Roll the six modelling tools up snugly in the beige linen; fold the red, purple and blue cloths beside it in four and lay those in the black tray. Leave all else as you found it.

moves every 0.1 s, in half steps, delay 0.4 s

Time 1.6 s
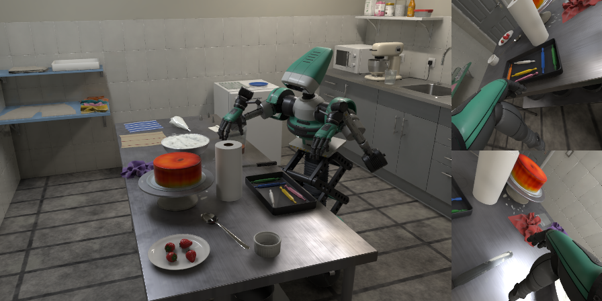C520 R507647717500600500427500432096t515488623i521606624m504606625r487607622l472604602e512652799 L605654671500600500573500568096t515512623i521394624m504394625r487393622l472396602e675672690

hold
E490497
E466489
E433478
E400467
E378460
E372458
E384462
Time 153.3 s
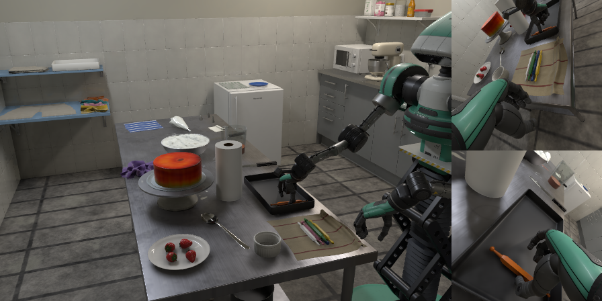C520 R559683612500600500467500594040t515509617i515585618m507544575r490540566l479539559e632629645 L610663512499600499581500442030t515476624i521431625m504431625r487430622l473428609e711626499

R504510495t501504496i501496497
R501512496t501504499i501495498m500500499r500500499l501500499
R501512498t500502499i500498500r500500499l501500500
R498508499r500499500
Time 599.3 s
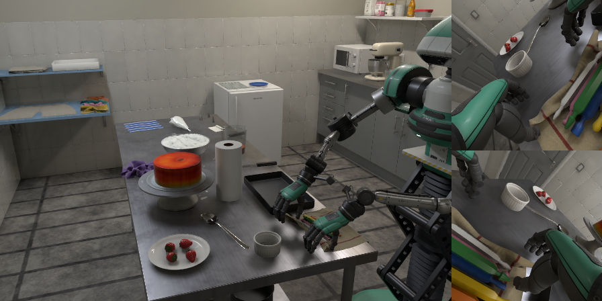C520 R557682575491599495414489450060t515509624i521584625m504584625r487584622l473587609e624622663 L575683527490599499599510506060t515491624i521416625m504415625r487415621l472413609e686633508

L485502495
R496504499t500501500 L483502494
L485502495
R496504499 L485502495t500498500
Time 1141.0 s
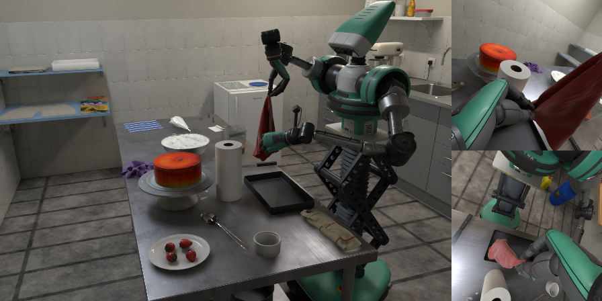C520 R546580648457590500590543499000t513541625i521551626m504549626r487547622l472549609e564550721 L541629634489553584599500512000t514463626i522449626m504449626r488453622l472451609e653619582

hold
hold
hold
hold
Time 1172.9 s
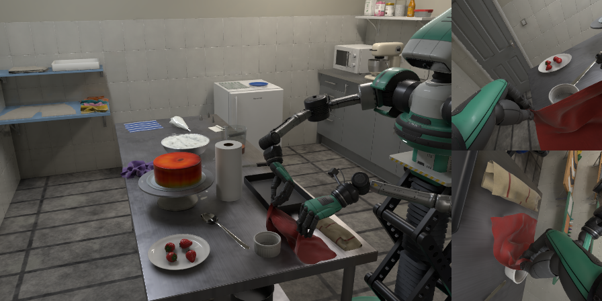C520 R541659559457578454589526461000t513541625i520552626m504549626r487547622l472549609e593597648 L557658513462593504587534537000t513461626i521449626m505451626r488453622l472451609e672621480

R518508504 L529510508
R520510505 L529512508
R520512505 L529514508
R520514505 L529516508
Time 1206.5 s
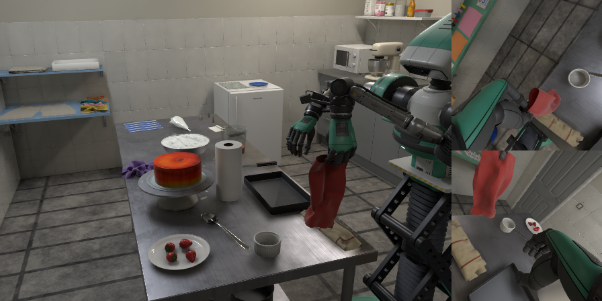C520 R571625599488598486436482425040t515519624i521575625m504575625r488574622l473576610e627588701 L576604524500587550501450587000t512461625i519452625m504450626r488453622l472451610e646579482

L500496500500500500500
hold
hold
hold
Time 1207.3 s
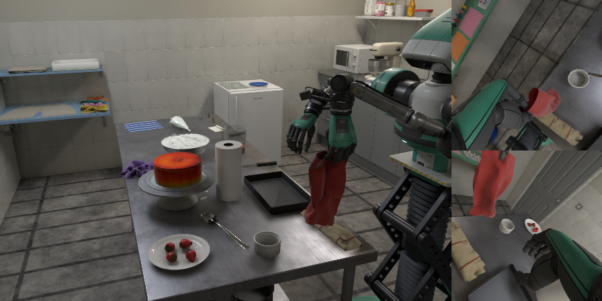C520 R571624599488598486436482425040t515519624i521575625m504575625r488574622l473576610e627587701 L576603524501587550501450587000t512461625i519452625m504450626r488453622l472451610e646577482

L503500497497514503500e512480489
L505500498494522504500e518474485
L508500496494528506500e518472485
L506498496493532508500e518476485
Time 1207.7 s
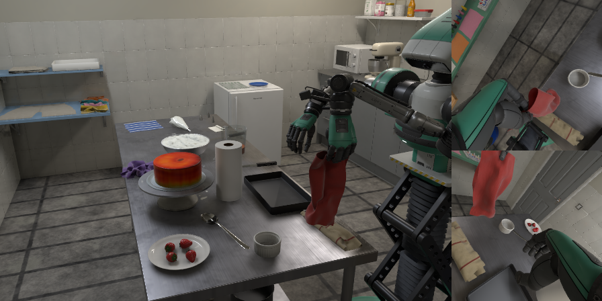C520 R570624599488598486436482425040t515519624i521575625m504575625r488574622l473576610e627586701 L576603524502587549503451587000t512461625i519452625m504450626r488453622l472451610e646576482

L506496494491532507500e517476487
L508500494491532507500e515486488
L508496496491534507500e518490485
L508502496491534507500
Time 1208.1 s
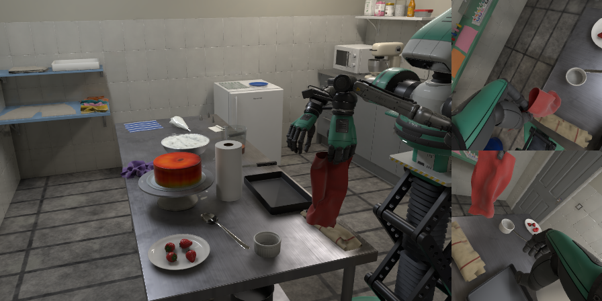C520 R570623599488598486436482425040t515519624i521575625m504575625r488574622l473576610e627586701 L577603523507589544522455587000t512461625i519452625m504450626r488453622l472451610e650570479

L508500496493532508500
L508500494493532508500
L508500494491534507500
L508500496491534507500
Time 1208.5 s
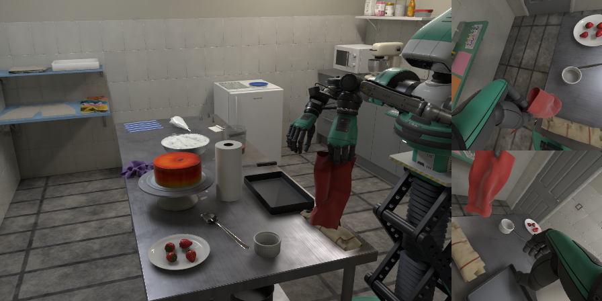C520 R571624599488598486436482425040t515519624i521575625m504575625r488574622l473576610e627587701 L579604521512593536545463581000t511461625i519452625m504450626r488453622l472451610e653569477

L508500496491532507500
L508500496493532508500
L510500495493534508500
L510500495491534507500
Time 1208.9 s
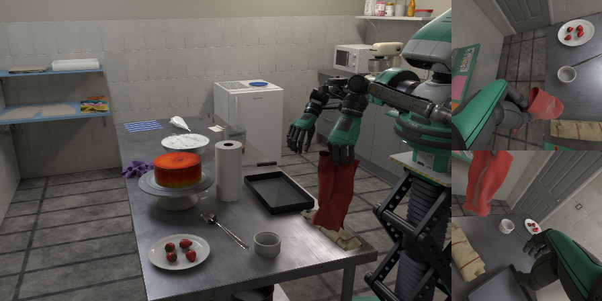C520 R571624599488598486436482425040t515519624i521575625m504575625r488574622l473576610e627586701 L581604520514595527565470570000t512461625i519452625m504450626r488453622l472451610e657569474

L510498497491532507500
L508498496492532506500
L508500496492534506500
L508500496493534508500
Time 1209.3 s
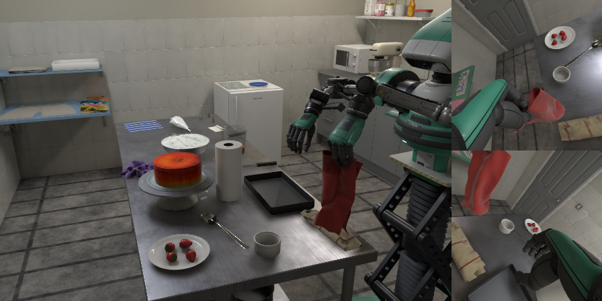C520 R571624599488598486436482425040t515519624i521575625m504575625r488574622l473576610e627586701 L582604519514597517582479554000t512461625i519452625m504450626r488453622l472451610e661571471

L510500497493532508500
L510500495494532506500
L510502495495534507500
L510502495498534506500
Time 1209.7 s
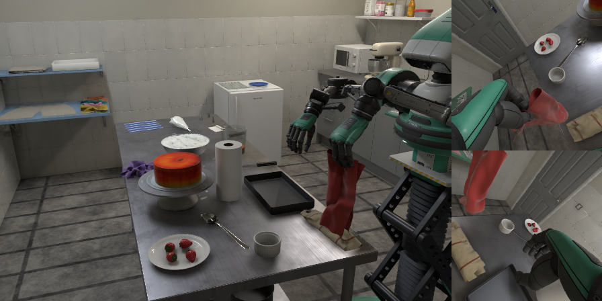C520 R570624599488598486436482425040t515519624i521575625m504575625r488574622l473576610e627586701 L584604518513599508593485534000t512461625i519452625m504450626r488453622l472451610e665572468

L510502495499534504500
L511504493499534502500
L513502494501536503500
L513502494503536503500
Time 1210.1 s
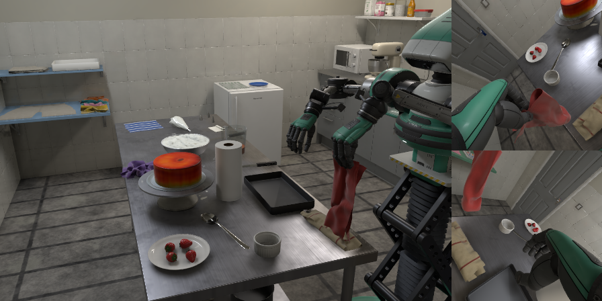C520 R571624599488598486436482425040t515519624i521575625m504575625r488574622l473576610e627586701 L586605516509600502599491511000t512461625i519452625m504450626r488453622l472451610e671574465

L512502496503534503500
L512502496501534503500
L512504496502534501500
L510504495502536501500
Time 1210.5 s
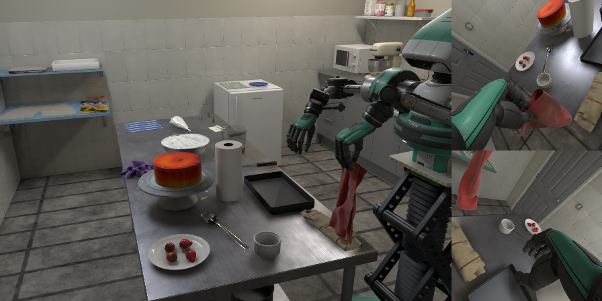C520 R571624599488598486436482425040t515519624i521575625m504575625r488574622l473576610e627586701 L588606515507600500599493485000t512461625i519452625m504450626r488453622l472451610e676576463

L511502493501536503500
L513502494501534503500e514500496
L513502494502534501500
L512502496502534501500
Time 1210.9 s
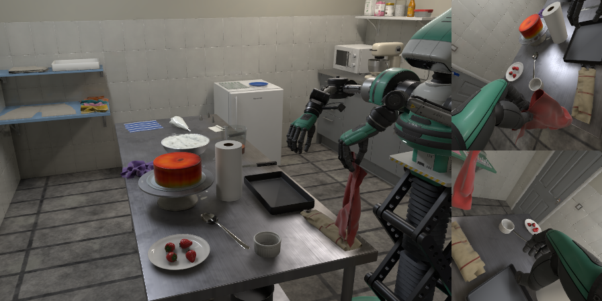C520 R571624599488598486436482425040t515519624i521575625m504575625r488574622l473576610e627586701 L590606514506600499592495461000t511461625i519452625m504450627r488453622l472451610e679578462

L513504494501536503500
L511502493501536503500
L511502493502534501500
L513502494502534501500
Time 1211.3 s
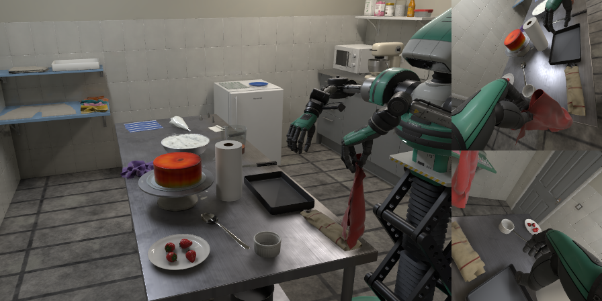C520 R571624599488598486436482425040t515519624i521575625m504575625r488574622l473576610e627586701 L593607513504600499579496439000t511461625i519452625m504450627r488453622l472451610e682579461

L513502494501536503500
L513502494501534503500
L512504496502530501500
L510502497502526501500
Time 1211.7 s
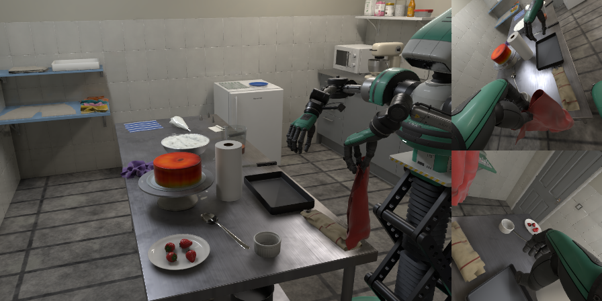C520 R571624599488598486436482425040t515519624i521575625m504575625r488574622l473576610e627586701 L595608512502600499561498421000t511461625i519452625m504449627r488453622l472451610e682580461

L507500498502520501500
L503500499500512500500
L502500501500506500500
hold
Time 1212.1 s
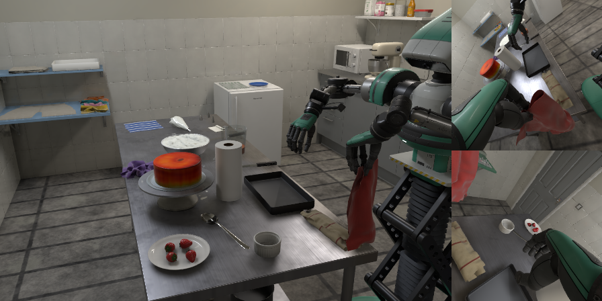C520 R571624599488598486436482425040t515519624i521575625m504575625r488574622l473576610e627586701 L598608511500600500542500409000t511461625i519452625m504449627r488453622l472451610e681582462

hold
hold
hold
hold
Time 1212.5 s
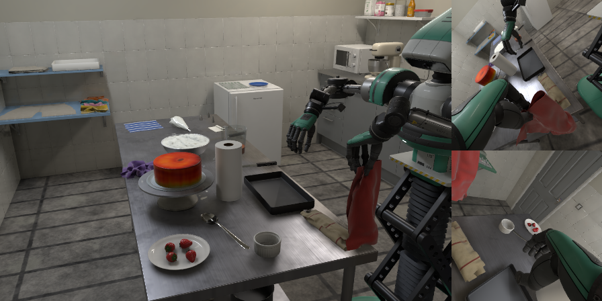C520 R571624599488598486436482425040t515519624i521575625m504575625r488574622l473576610e627586701 L598608511500600500536500407000t511461625i519452625m504449627r488453622l472451610e680582462

hold
L500500500
hold
hold
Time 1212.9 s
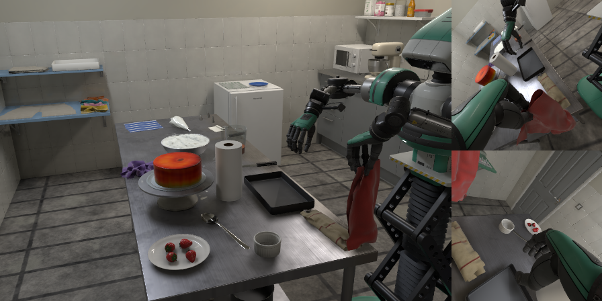C520 R571624599488598486436482425040t515519624i521575625m504575625r488574622l473576610e627586701 L598608511500600500536500407000t511461625i519452625m504449627r488453622l472451610e680582462

hold
hold
hold
hold
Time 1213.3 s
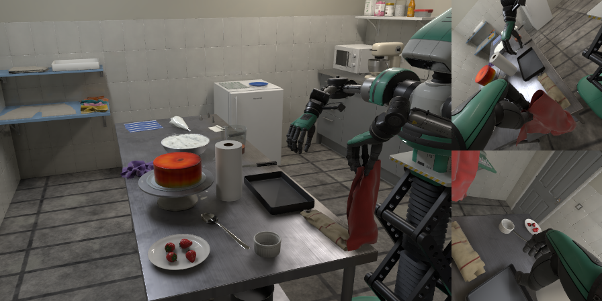C520 R571624599488598486436482425040t515519624i521575625m504575625r488574622l473576610e627586701 L598608510500600500536500407000t511461625i519452625m504449627r488453622l472451610e680582462

hold
hold
hold
hold
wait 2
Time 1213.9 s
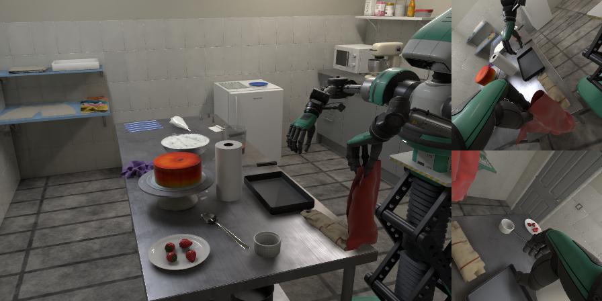C520 R571624599488598486436482425040t515519624i521575625m504575625r488574622l473576610e627586701 L598608511500600500536500407000t511461625i519452625m504449627r488453622l472451610e680582462

B500497500
B500492500
B500485500
B500479500
B500472500
B500466500
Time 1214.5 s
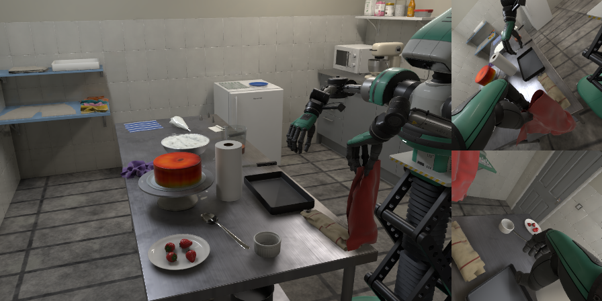C520 R570623599488598487436482425040t515519624i521575625m504575625r488574622l473576610e627586702 L598608511500600501536501407000t511461625i519452625m504449627r488453622l472451610e679582463

B499461500
B499457500
B500452500
B500448500
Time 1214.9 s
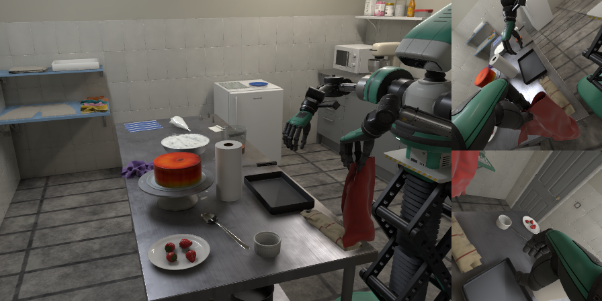C520 R566624612488598487436482425040t515519624i521575625m504575625r488574622l473576610e623586712 L593608524500600501536500407000t511461625i519452625m504449627r488453622l472451610e676582474

B499444500
B499442500
B500440500
B500439500
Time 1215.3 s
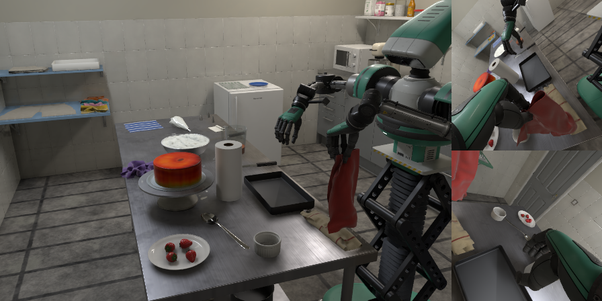C520 R560623629488598487436482425040t515519624i521575625m504575625r488574622l473576610e617586731 L588608541500600501536500407000t511461625i519452625m504449627r488453622l472451610e669582492

B500439500
B499440500
B499441500
B499442500
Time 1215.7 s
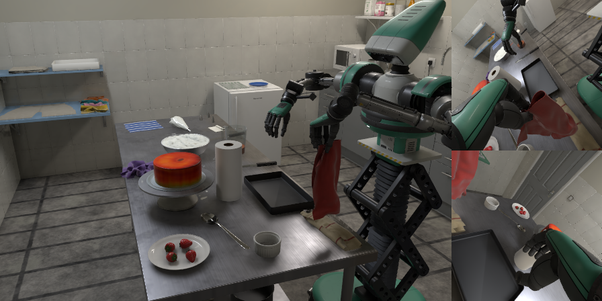C520 R552624653488598486436482425040t515519624i521575625m504575625r488574622l473576610e609586755 L580608565500600500536500407000t511461625i519452625m504449627r488453622l472451610e661582516

B500445500
B500449500
B500453500
B500457500
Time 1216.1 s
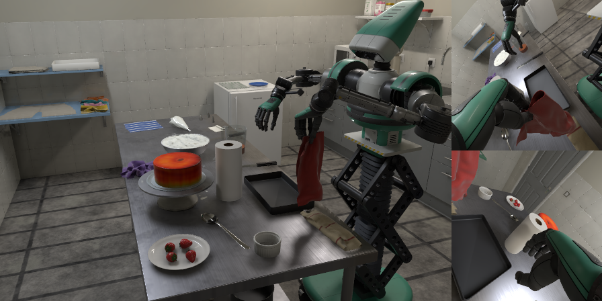C520 R544624677488598486436482425040t515519624i521575625m504575625r488574622l473576610e601586778 L572608588500600500536500407000t511461625i519452625m504449627r488453622l472451610e654582540

B500462500
B499468500
B499474500
B500480500
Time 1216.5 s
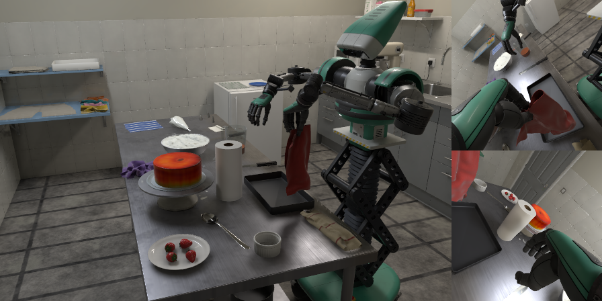C520 R537624696488598486436482425040t515519624i521575625m504575625r488574622l473576610e594586797 L565608607500600500536500407000t511461625i519452625m504449627r488453622l472451610e647582559

B500487500
B500493500
hold
hold
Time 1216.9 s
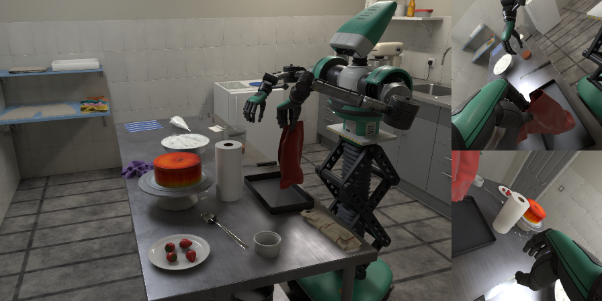C520 R534624707488598486436482425040t515519624i521575625m504575625r488574622l473576610e591586808 L562608619500600500536500407000t511461625i519452625m504449627r488453622l472451610e643582569

hold
hold
hold
hold
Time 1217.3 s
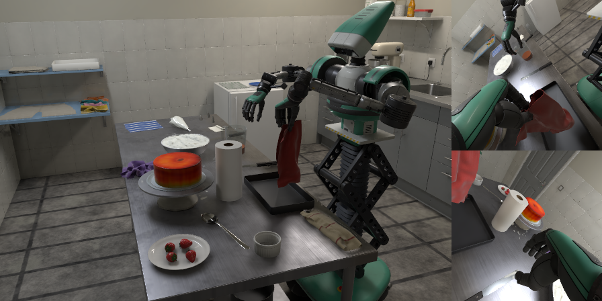C520 R533624708488598486436482425040t515519624i521575625m504575625r488574622l473576610e590586810 L561608620500600500536500407000t511461625i519452625m504449627r488453622l472451610e643582571

hold
hold
hold
hold
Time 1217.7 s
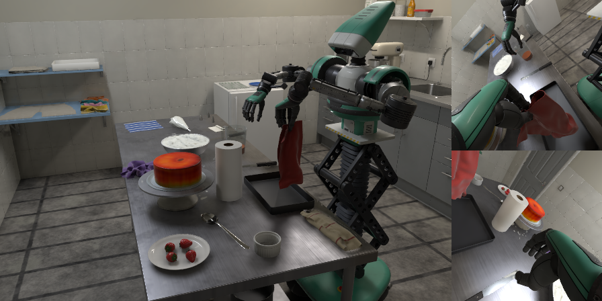C520 R533624708488598486436482425040t515519624i521575625m504575625r488574622l473576610e590586810 L561608620500600500536500407000t511461625i519452625m504449627r488453622l472451610e643582571

R500500500499500497500
R501502498496502494500
R499504496491504490500
R498506495488506485500
